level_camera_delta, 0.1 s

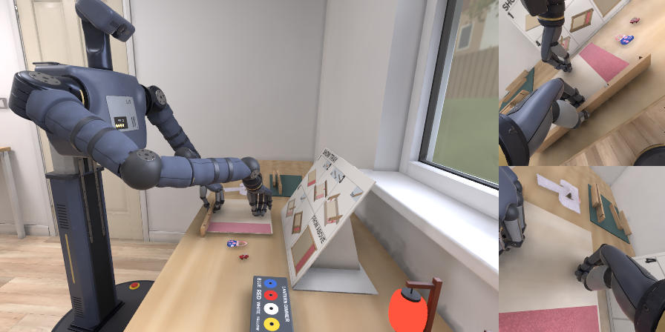R 29 384 853, 0 100 1, 40 -1 92, 0, tips 14 46 122, 21 50 125, 6 49 125, -12 51 122, -28 87 110. L -133 384 877, 4 100 -3, -98 4 18, 5, tips 15 -35 124, 20 -57 125, 3 -55 125, -13 -53 122, -27 -52 108. Base. Camera 408, 0 24 97, 100 -2 0

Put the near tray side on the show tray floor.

R499512498499500501501t506528483i498481491m499492496r500501500l500501500 L504502500500500500495t504468485i500522489m501506497r500502499l500501500 B500500500
